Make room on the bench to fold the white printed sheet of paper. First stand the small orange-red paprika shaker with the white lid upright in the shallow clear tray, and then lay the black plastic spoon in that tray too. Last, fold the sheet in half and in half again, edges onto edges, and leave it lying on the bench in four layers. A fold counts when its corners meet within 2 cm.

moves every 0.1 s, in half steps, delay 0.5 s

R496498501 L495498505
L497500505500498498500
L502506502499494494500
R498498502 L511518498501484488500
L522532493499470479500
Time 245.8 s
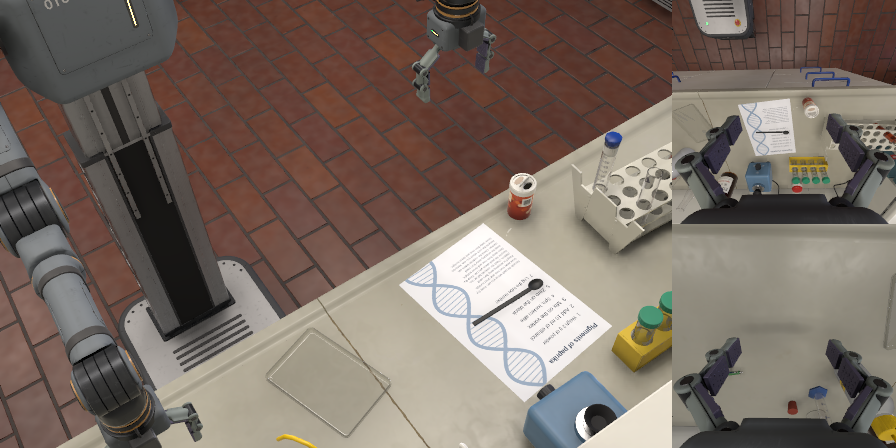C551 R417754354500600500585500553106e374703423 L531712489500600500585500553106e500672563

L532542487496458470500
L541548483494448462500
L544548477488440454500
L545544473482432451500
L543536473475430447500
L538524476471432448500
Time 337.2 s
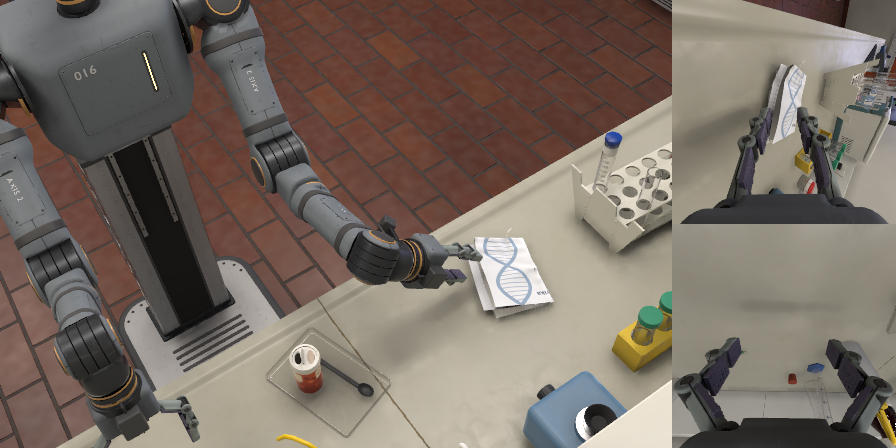C551 R417754353514596477585500553106e372741426 L533767439563569536560427534034e456747486

L511496550462532559500
L511498552467528554500
L514506548484518544500
L514518540500510529500
L511530525513504515500
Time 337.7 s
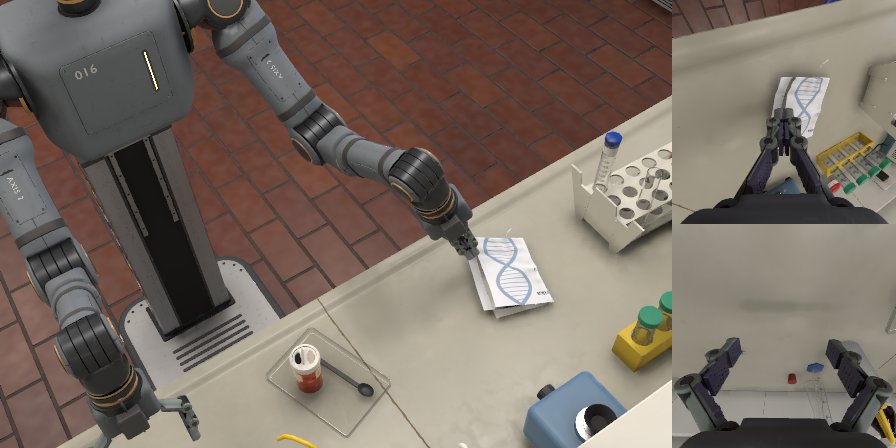C551 R417754354514596477585500553106e372741426 L536767448536593503588465532000e472750505

L503538513517502508500
L497540505516500504500
L493538503
L491534502506500499500
L493528503
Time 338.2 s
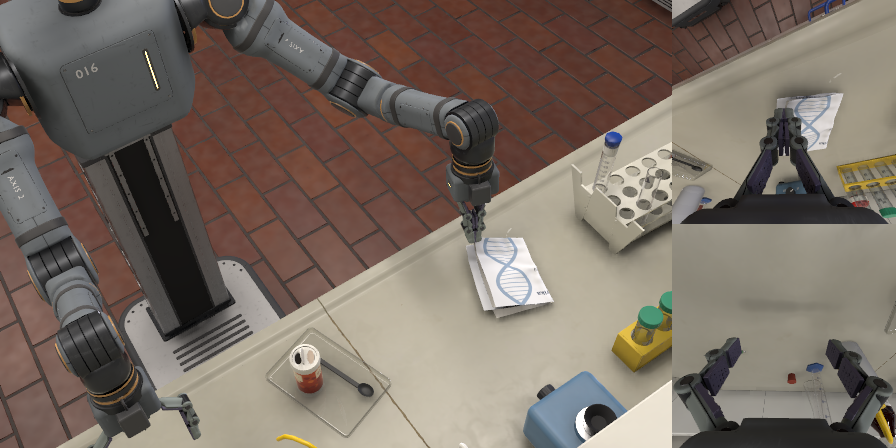C551 R417754354514596477585500553106e372741426 L539769458504599486598499520000e489742525

L494524501
L496520499
L496516499
hold
L498498502
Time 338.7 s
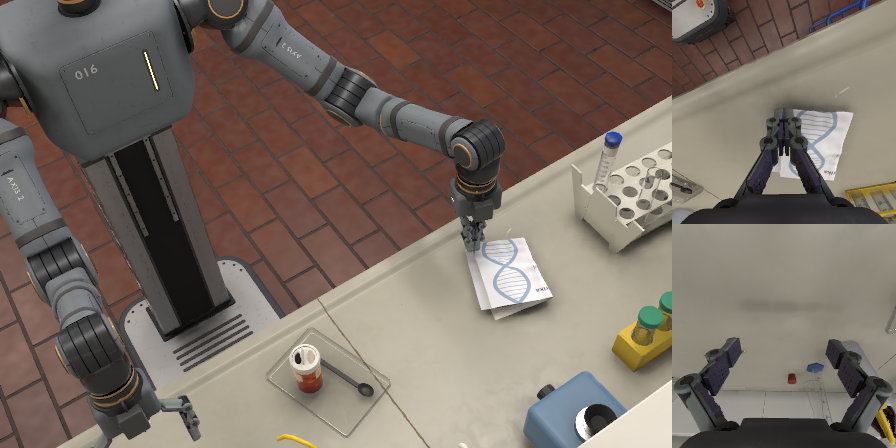C551 R417754354514596477585500553106e372741426 L539778458501600495598500519000e487743521

L500486502
L500468502496498501500
L503450503492500500500
L519448508490500498500
L537462510492500498500
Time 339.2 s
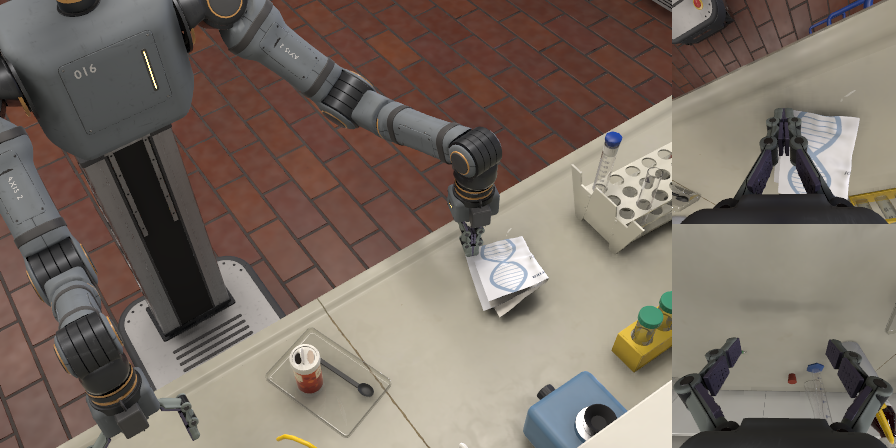C551 R417754354514596477585500553106e372741426 L539781458502600495598499519000e486744521

L545490510498500500500
L539516507504500501500
L522532503508500502500
L506538499508500500500
L498534500
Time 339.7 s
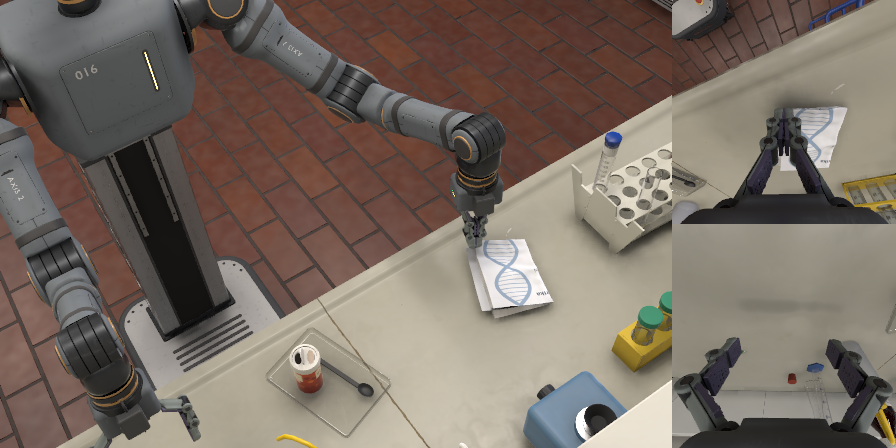C551 R417754354514596477585500553106e372741426 L541774459502600491598500519000e488742523

L496530501
L497520503
L498510502
L498500502
L498488502
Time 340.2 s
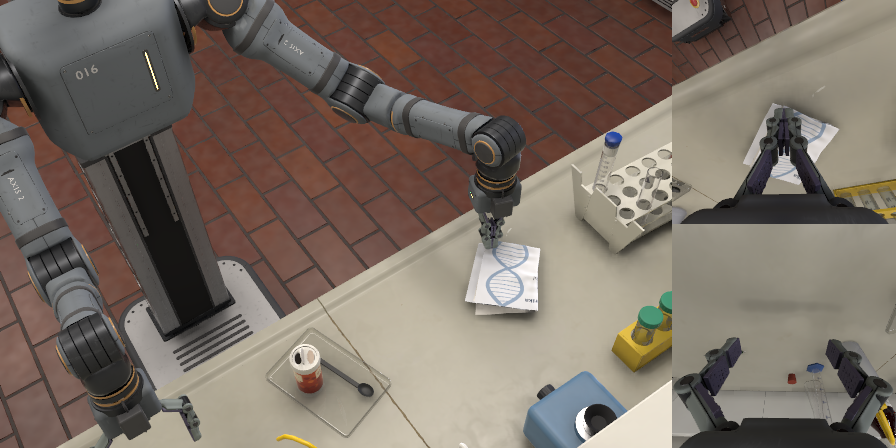C551 R417754354514596477585500553106e372741426 L547779459501600494598501519000e490740519

L498476502498500502500
L500462502494500499500
L503450503488500497500
L510442500486500497500
L526446492486500497500
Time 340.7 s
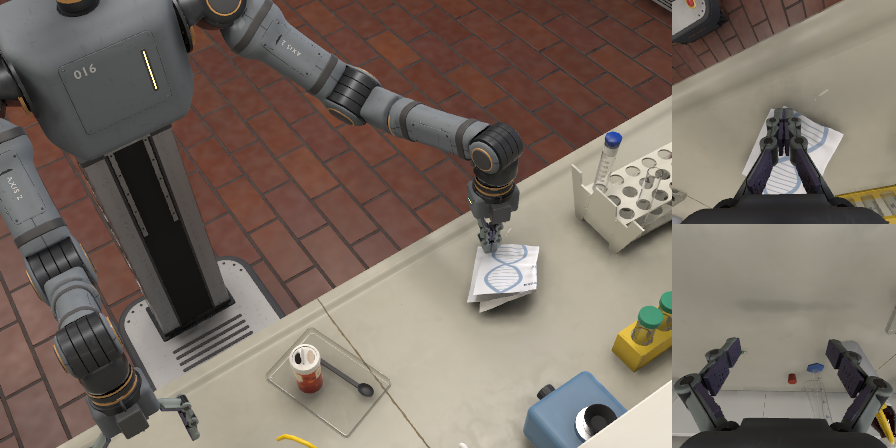C551 R417754354514596477585500553106e372741426 L547780459502600494598500519000e489740518

L540454485488500497500
L542468485490500498500
L534476487
L520484494496500499500
hold
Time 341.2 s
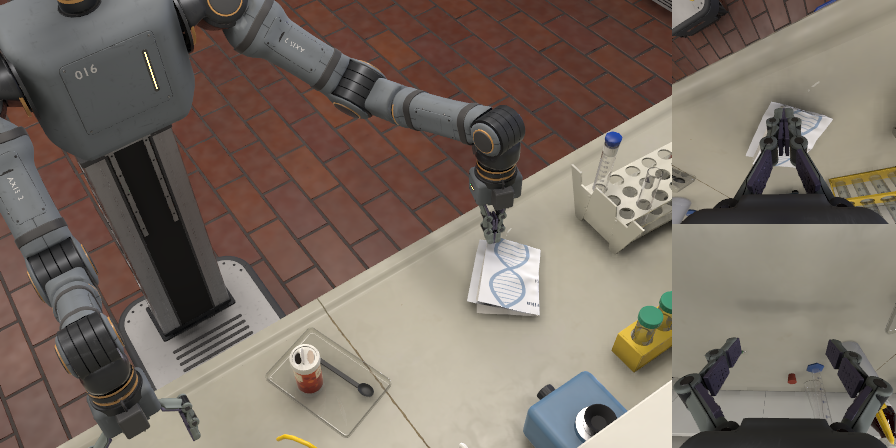C551 R417754354514596477585500553106e372741426 L549772459503599488598500519000e491739521

L500494498
L498496500
hold
hold
hold
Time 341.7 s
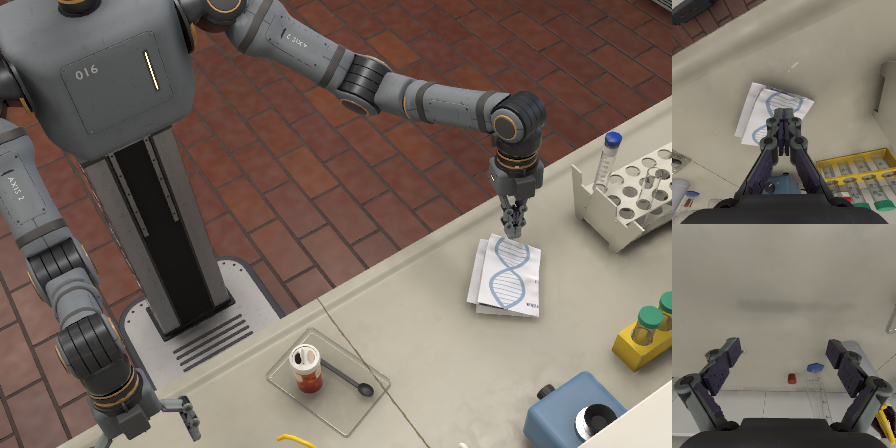C551 R417754354514596477585500553106e372741426 L556767457503599483598500519000e495733518

hold
hold
hold
L494496501
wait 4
L494498490498504500540
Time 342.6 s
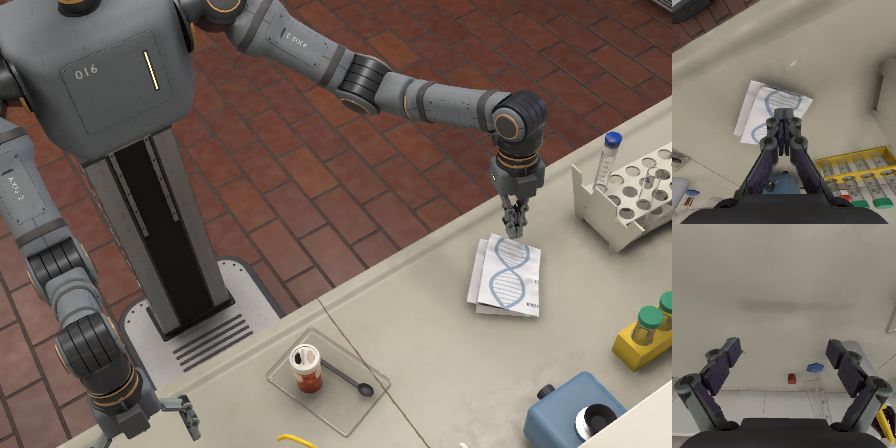C551 R417754354514596477585500553106e372741426 L557766456503598483598500519000e495733517

L491500477498510500540
L486502462496518499540
L485502449494522499540
L483502441492526500540
L482502436492528500540
L480502434492530500540
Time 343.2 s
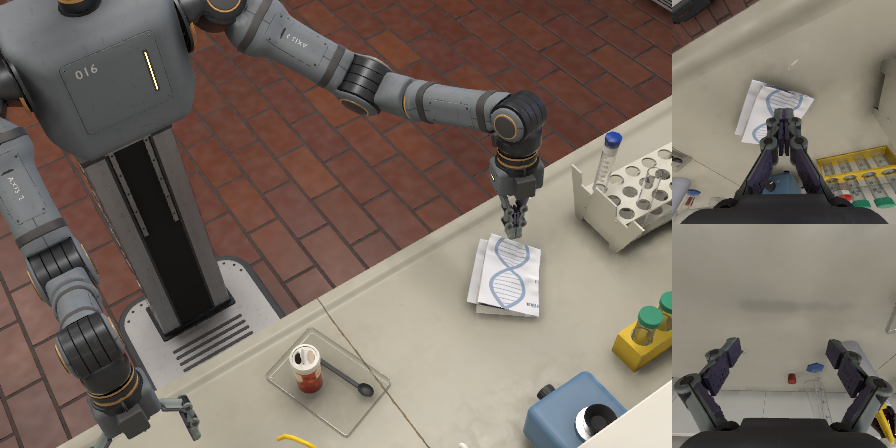C551 R417754354514596477585500553106e372741426 L556766456503598482598500518000e495733517

L482502434492530498528
L482502436492528498500
L483502441492526498500
L484502451494522499500
L486502460496518499500
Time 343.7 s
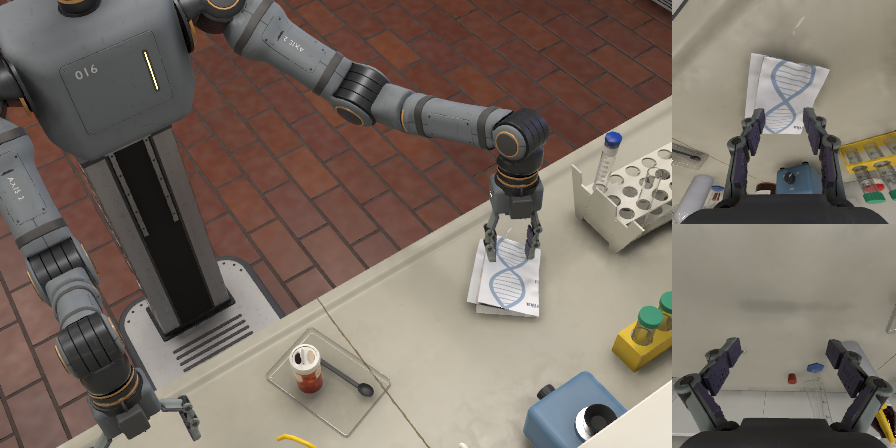C551 R417754354514596477585500553106e372741426 L553768443499597477600501499066e493730507

L488512471496512499500
L492524482
L494540490
L495548495
L496546499
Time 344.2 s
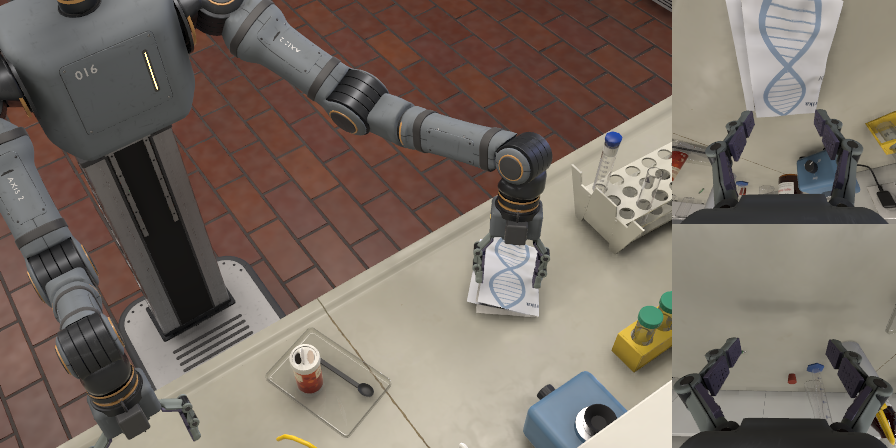C551 R417754354514596477585500553106e372741426 L550769431495596474598500481080e491726499

L496538501
L497530503
L495526503
L495518503
hold
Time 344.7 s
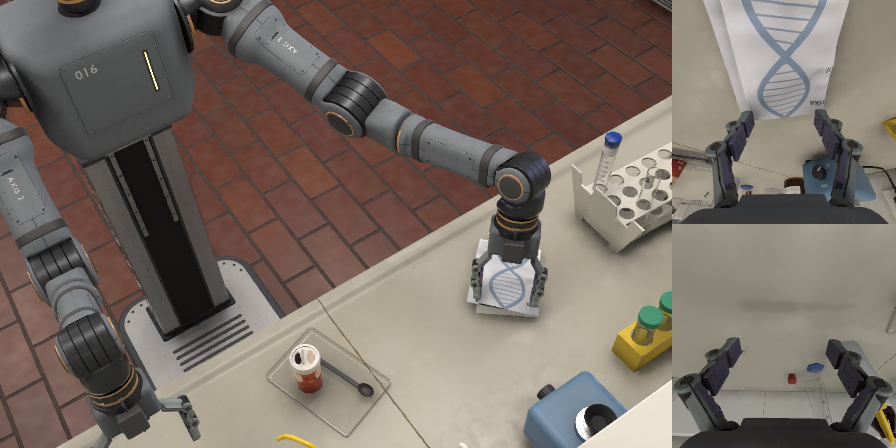C551 R417754354514596477585500553106e372741426 L549776428493596473597500477080e490724495

L495500503
L497488503
L497468503
L499452506502500500500
L501450523509500498500
